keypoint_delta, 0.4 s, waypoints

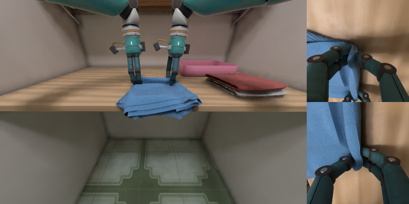R 72 121 410, -9 99 -10, 0 10 100, 3, tips 0 -10 147, 12 10 148, -12 10 147. L -61 120 411, 9 99 -11, 1 11 99, 3, tips 0 1 144, 12 -18 146, -12 -19 146. Base. Head 2 28. Camera 950, 0 47 88, 100 0 0

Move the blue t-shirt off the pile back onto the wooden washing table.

R499501502500497479500501516t500486498i500514499m500514499 L500499500500502521500498478t500521501i500493500m500493500 B500500500 E500500
